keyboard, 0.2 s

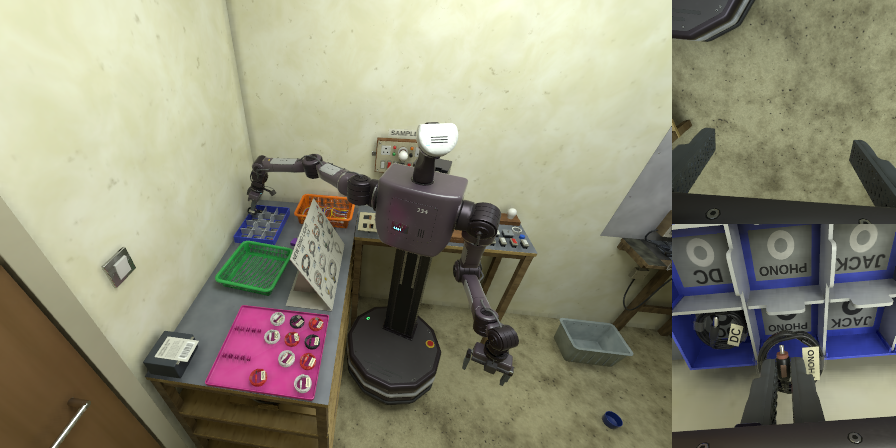R -448 921 1407, -32 95 5, -15 0 -99, 10. L 510 1037 549, 0 100 0, 89 0 -46, 110. Base. Camera 1818, 0 59 81, 100 0 0

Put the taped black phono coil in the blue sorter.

R> f13 x10
